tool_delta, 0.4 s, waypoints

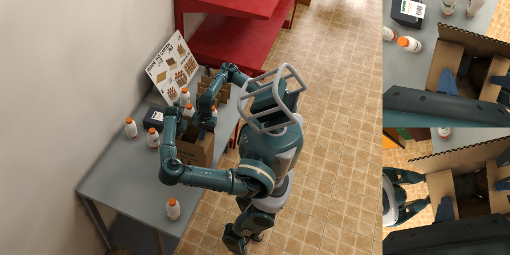R 38 1314 1000, -7 97 -24, -95 1 32, 0. L -81 1314 1028, 8 97 24, 95 0 -32, 0. Base. Camera 2432, -1 78 63, 100 1 0

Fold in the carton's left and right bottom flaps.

R499501503500500500500 L499501504500500500500
